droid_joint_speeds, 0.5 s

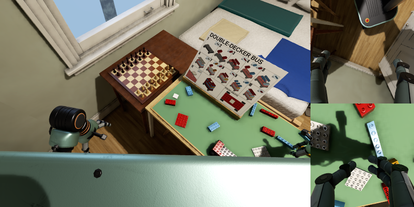R joints -20 63 55 80 -58 23, 245 -706 72, 0 0 -100, 51 -86 0, 24, tips 0 -21 145, 12 20 147, -12 20 146. L joints -26 12 141 11 -114 -11, 258 256 197, 0 0 -100, -93 36 0, 126, tips 0 75 145, 12 -74 147, -12 -74 147. Torso joints 835. Base. Camera 115 -1 817, 46 1 -89, 2 -100 0

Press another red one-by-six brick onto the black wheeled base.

[0.00, 0.00, -0.01, 0.00, 0.00, -0.01, 0.81, 0.000, 0.000, 0.000, 0.000, 0.000, 0.000, 0.000, 0.000, 0.000, -0.01, -0.01, 0.01, -0.01, 0.00, -0.01, 0.00, 0.000, 0.000, 0.000, 0.000, 0.000, 0.000, 0.000, 0.000, 0.000, 0.000, -0.070, -0.100, 0.312]
